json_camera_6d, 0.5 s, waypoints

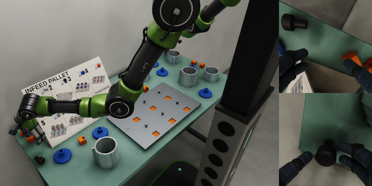R 219 -342 1756, -13 59 80, -38 71 -59, 41, tips 0 -30 145, 12 29 147, -12 29 147. L -476 202 1013, -2 78 63, -90 -29 33, 56, tips 0 37 146, 12 -35 147, -12 -35 147. Base. Camera 864, 0 -78 -62
{"right": {"position": [0.219, -0.342, 1.756], "rotation": [0.915, 0.383, -0.131, -0.382, 0.712, -0.589], "gripper": 0.041, "thumb": [0.000, -0.030, 0.145], "index": [0.012, 0.029, 0.147], "middle": [-0.012, 0.029, 0.147]}, "left": {"position": [-0.476, 0.202, 1.013], "rotation": [-0.439, 0.559, -0.703, -0.898, -0.289, 0.332], "gripper": 0.056, "thumb": [0.000, 0.037, 0.146], "index": [0.012, -0.035, 0.147], "middle": [-0.012, -0.035, 0.147]}, "base": [0.000, 0.000, 0.000]}

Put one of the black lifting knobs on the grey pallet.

{"right": {"position": [0.219, -0.348, 1.751], "rotation": [0.915, 0.382, -0.132, -0.382, 0.711, -0.590], "gripper": 0.010, "thumb": [0.000, -0.014, 0.142], "index": [0.012, 0.015, 0.144], "middle": [-0.012, 0.015, 0.144]}, "left": {"position": [-0.460, 0.209, 0.986], "rotation": [-0.806, 0.285, -0.518, -0.559, -0.654, 0.510], "gripper": 0.056, "thumb": [0.000, 0.038, 0.146], "index": [0.012, -0.036, 0.146], "middle": [-0.012, -0.036, 0.146]}, "base": [0.000, 0.000, 0.000]}
